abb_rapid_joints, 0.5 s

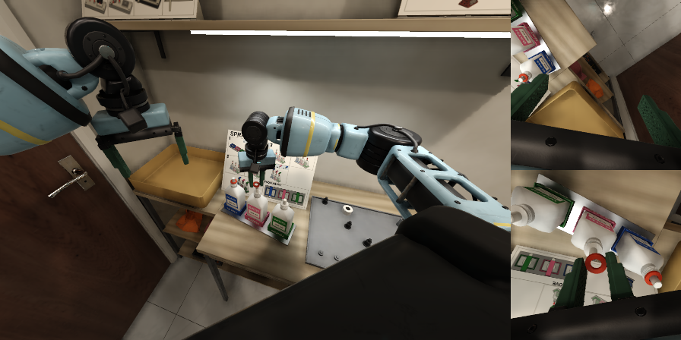R joints 96 36 -86 91 86 -91 66, 505 -194 220, 0 0 -100, 21 98 0, 25. L joints 109 16 -72 84 -84 111 -110, 467 61 405, 0 0 -100, 0 100 0, 110. Torso joints 504. Base. Camera 110 -32 638, 71 -28 -65, -37 -93 0
T_ROB_R: MoveAbsJ [95.9,36.4,-85.8,90.6,86.2,-91.2,66.4], vmax, fine, tool0;
T_ROB_R: g_MoveTo 24.6;
T_ROB_L: MoveAbsJ [108.7,16.5,-71.7,83.9,-84.4,110.9,-110.3], vmax, fine, tool0;
T_ROB_L: g_MoveTo 110.0;
Set_torso [503.8];
Set_base [0.0,0.0,0.0];

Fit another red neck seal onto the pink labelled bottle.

T_ROB_R: MoveAbsJ [95.0,36.8,-86.1,90.7,85.5,-90.4,66.1], vmax, fine, tool0;
T_ROB_R: g_MoveTo 18.6;
Set_base [0.0,-0.1,0.0];
